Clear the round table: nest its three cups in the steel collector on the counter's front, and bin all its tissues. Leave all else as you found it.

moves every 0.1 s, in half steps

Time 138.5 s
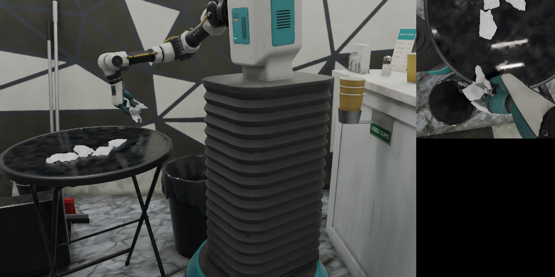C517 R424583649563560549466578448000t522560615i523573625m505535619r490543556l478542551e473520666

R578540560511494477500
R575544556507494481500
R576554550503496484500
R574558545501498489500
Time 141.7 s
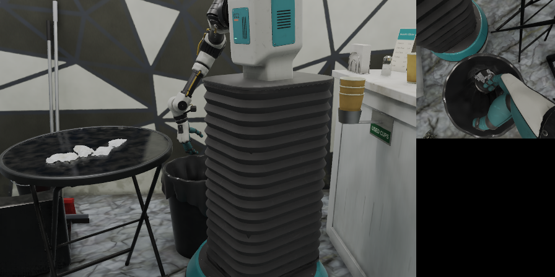C517 R487635682561565545468572439077t515501624i524592625m506593625r490540566l479539559e507518679

hold
hold
hold
hold
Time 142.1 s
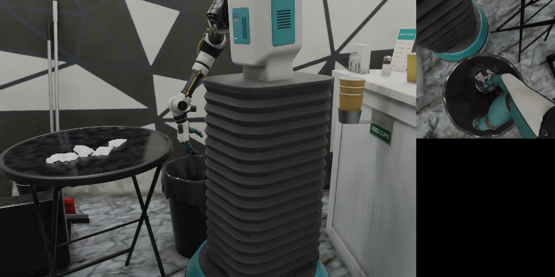C517 R487635682561565545468572439077t515501624i524592625m506593625r490540566l479539559e507518679

Rt500497500i500503500m500503500
Rt500487499i500513499m500514500
hold
hold
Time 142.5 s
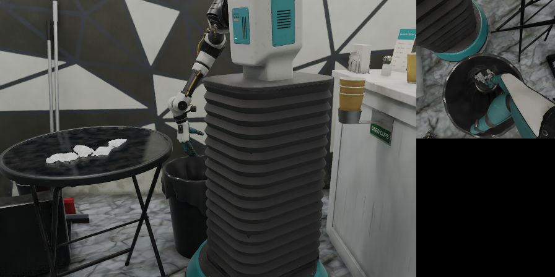C517 R487635682561565545468572439096t515489623i524605625m506606625r490540566l479539559e507518679

hold
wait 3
R501496498498500504500
R501494498494500508500
R502494501488500516500
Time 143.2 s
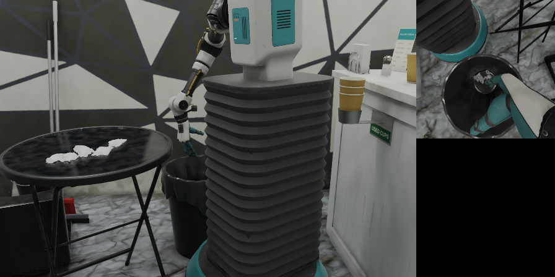C517 R487635682559568544466570437096t515488623i524605624m506607625r490540566l479539559e506516680

R502494501482500524500
R506492501481502526500
R504492500481502526500
R504494502482500523500
